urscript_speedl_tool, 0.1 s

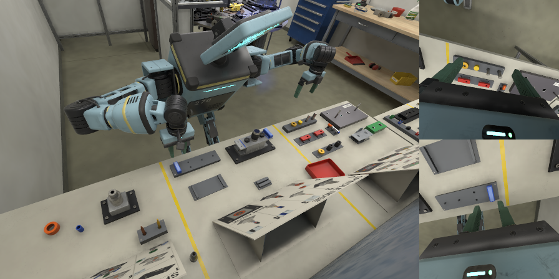R -71 609 489, 0 100 1, -89 0 -45, 38. L 551 572 905, -1 100 -1, 88 1 48, 110. Base. Camera 734, 6 73 68, 100 -8 0

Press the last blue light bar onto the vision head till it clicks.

speedl(in_tool([0.002, 0.009, 0.179, 0.00, 0.00, 0.00]), a=5) # right
rq_move(167) # right
speedl(in_tool([0.000, 0.000, 0.000, 0.00, 0.00, 0.00]), a=5) # left
rq_move(0) # left
set_base([0.000, 0.000, 0.00])
